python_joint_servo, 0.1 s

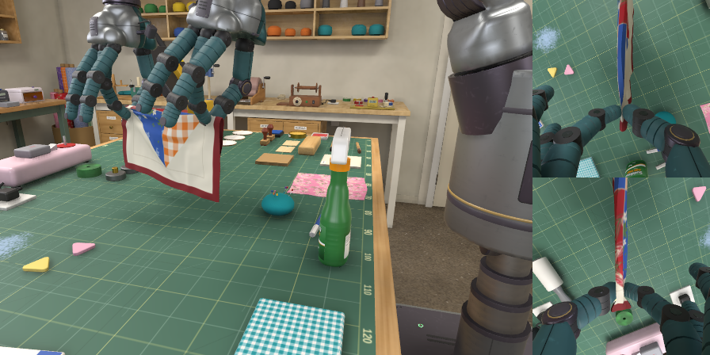R joints 67 32 -15 71 9 57 -59, 222 -985 215, 6 -1 -100, 91 -41 6, 0, tips 0 -16 232, 37 125 232, 0 11 235, -37 124 232. L joints -51 87 47 53 -62 64 71, 338 -715 234, 6 -27 -96, -90 39 -17, 0, tips 0 16 233, 37 -124 233, 0 -11 235, -37 -124 233. Torso joints 233. Camera 1010 -419 336, -92 -25 -31, -26 97 0
right.servo_j([1.173, 0.553, -0.267, 1.244, 0.156, 0.993, -1.027])
right.gripper.move(0.000)
right.move_thumb(0.000, -0.016, 0.232)
right.move_index(0.037, 0.125, 0.232)
right.move_middle(0.000, 0.011, 0.235)
right.move_ring(-0.037, 0.124, 0.232)
left.servo_j([-0.893, 1.510, 0.824, 0.929, -1.081, 1.115, 1.233])
left.gripper.move(0.000)
left.move_thumb(0.000, 0.016, 0.233)
left.move_index(0.037, -0.124, 0.233)
left.move_middle(0.000, -0.011, 0.235)
left.move_ring(-0.037, -0.124, 0.233)
torso.move(0.233)

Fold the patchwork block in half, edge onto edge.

right.servo_j([1.183, 0.517, -0.289, 1.311, 0.190, 0.949, -0.942])
right.move_thumb(0.000, 0.009, 0.221)
right.move_middle(0.000, -0.024, 0.216)
right.move_ring(-0.037, 0.125, 0.232)
left.servo_j([-0.873, 1.505, 0.819, 0.956, -1.126, 1.042, 1.114])
left.move_thumb(0.000, -0.010, 0.221)
left.move_middle(0.000, 0.026, 0.216)
